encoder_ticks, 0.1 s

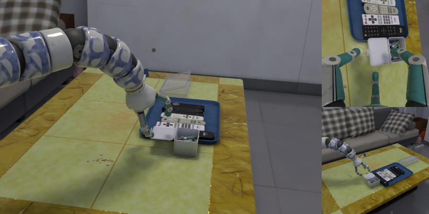R joints 62 4 -37 19 120 22 -106, 793 -494 104, 48 -27 -83, -53 -85 -3, 80, tips 0 -48 146, 41 24 147, -41 24 147. Torso joints 349. Camera -332 -674 594, 92 13 -36, 15 -99 4
2757,2095,1628,2259,3409,2297,842,80,0,-48,146,41,24,147,-41,24,147,349

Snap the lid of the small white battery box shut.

2762,2082,1637,2255,3419,2275,806,80,0,-48,146,42,24,147,-41,23,146,349
